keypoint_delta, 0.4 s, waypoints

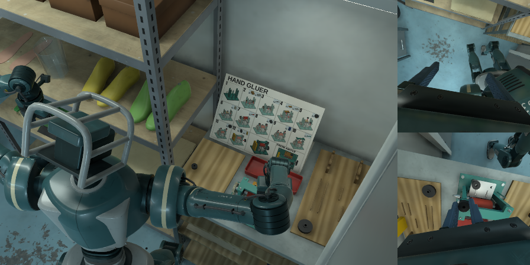R 224 1260 686, 0 100 0, -100 0 9, 25. L -513 989 814, 0 100 0, 88 0 -47, 110. Base. Camera 1421, -2 79 62, 100 2 0

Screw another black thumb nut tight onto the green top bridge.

R500500502467500488533500513 L500500500 B500500500
